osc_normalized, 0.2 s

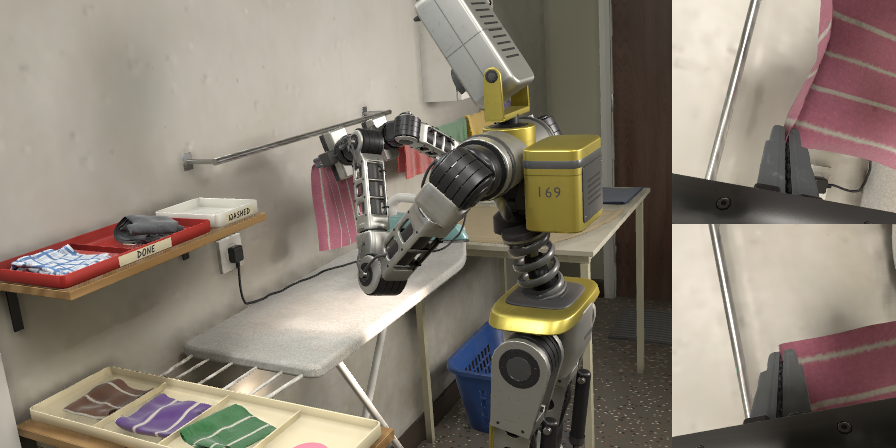R 533 -218 1227, 89 -36 -27, -30 -2 -96, 2. L 517 -9 1229, 88 -38 -27, -30 -3 -95, 2. Base. Camera -522 1469 1513, 55 -80 -24, -83 -54 -10

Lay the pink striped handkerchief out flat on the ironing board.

[0.068, 0.027, -0.058, -0.001, 0.049, -0.040, 1.00, 0.090, 0.030, -0.063, 0.002, 0.050, -0.021, 0.98, 0.000, 0.000, 0.000]
